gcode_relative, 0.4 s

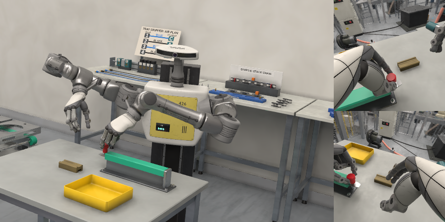R 497 -341 143, 17 39 -90, 91 -41 0, 55, tips 13 15 134, 26 86 136, 7 86 135, -11 44 71. L 573 -223 103, -17 -39 -91, -92 40 0, 10, tips 16 -33 134, 18 -69 136, 7 -49 67, -11 -47 60. Camera 2312 161 693, -97 -9 -24, -11 99 8

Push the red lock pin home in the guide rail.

T1 G91 G1 X-0.4 Y0.0 Z0.2 A0.0 B0.0 C0.0 S55.3
T2 G91 G1 X-0.4 Y0.6 Z-12.2 A0.0 B0.0 C0.0 S0.0
